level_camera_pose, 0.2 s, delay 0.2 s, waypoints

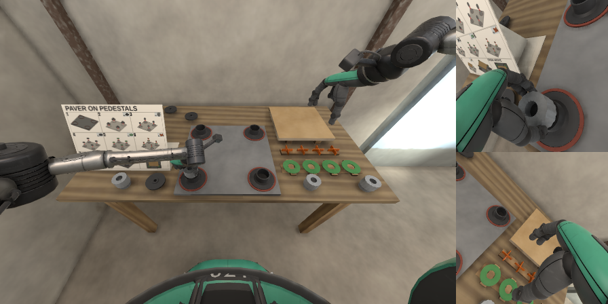R 290 264 405, 0 100 0, -18 0 98, 84, tips 15 -3 125, 24 96 126, 6 97 125, -10 40 66, -21 40 59. L -155 511 363, 0 100 0, 71 0 -70, 50, tips 15 -14 125, 24 -78 125, 6 -79 125, -10 -41 58, -21 -40 53. Base. Head 0 45. Camera 588, 0 75 66, 100 0 0
R572566351500600500482500598084t500500500i500500500m500500500r500500500l500500500 L461628341500600500571500430050t500500500i500500500m500500500r500500500l500500500 B500500500 E500500

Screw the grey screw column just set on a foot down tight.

R572566351500600500481500598084r500501498 L461628341500600500547500412035t502467492i498517497m500517496r500499499l500499498
